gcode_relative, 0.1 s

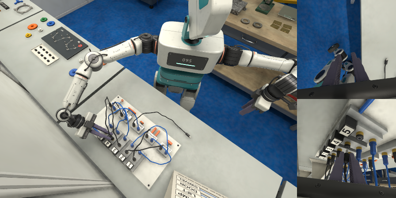R 557 -343 940, 5 73 -68, -100 6 -1, 14. L 307 339 1057, -4 -8 -100, 91 -42 0, 27. Base. Camera 738 -84 1767, -48 -10 -87, -21 98 0

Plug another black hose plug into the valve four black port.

T1 G91 G1 X0.7 Y0.6 Z-2.0 A0.0 B0.0 C0.0 S0.5
